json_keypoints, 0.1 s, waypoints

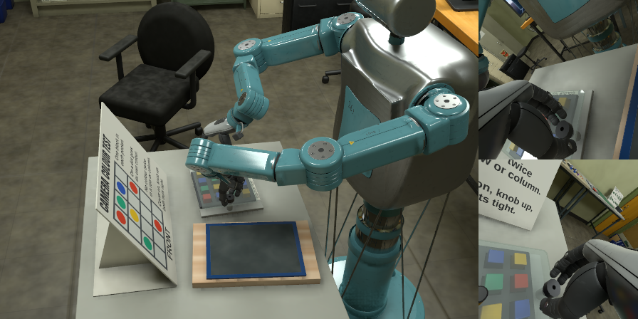R 494 -156 55, 0 0 -100, 70 -71 0, 33, tips 16 23 124, 24 71 125, 6 70 125. L 510 31 54, 0 0 -100, 74 68 0, 33, tips 15 -22 125, 24 -70 125, 6 -71 126. Base. Camera 837 1112 1024, -25 -76 -60, -95 30 2
{"right": {"points": [494.7, -156.2, 174.8, 475.8, -137.4, 54.9, 513.0, -175.1, 54.8], "thumb": [15.5, 22.9, 124.1], "index": [24.1, 71.1, 125.3], "middle": [6.2, 70.4, 125.3]}, "left": {"points": [509.6, 31.4, 174.4, 529.0, 49.0, 54.3, 490.0, 12.9, 54.5], "thumb": [14.6, -22.4, 124.6], "index": [23.9, -70.3, 125.4], "middle": [5.9, -70.7, 125.9]}, "base": [0.0, 0.0, 0.000]}

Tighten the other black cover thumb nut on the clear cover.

{"right": {"points": [495.5, -156.1, 175.5, 469.5, -151.6, 55.5, 521.1, -161.7, 55.4], "thumb": [15.6, 23.0, 124.1], "index": [24.1, 70.1, 125.3], "middle": [6.1, 70.8, 124.7]}, "left": {"points": [510.2, 31.2, 174.5, 516.1, 57.7, 54.5, 504.3, 5.1, 54.5], "thumb": [14.9, -21.9, 125.0], "index": [23.8, -71.3, 125.4], "middle": [5.8, -70.8, 125.9]}, "base": [0.1, -0.6, 0.000]}
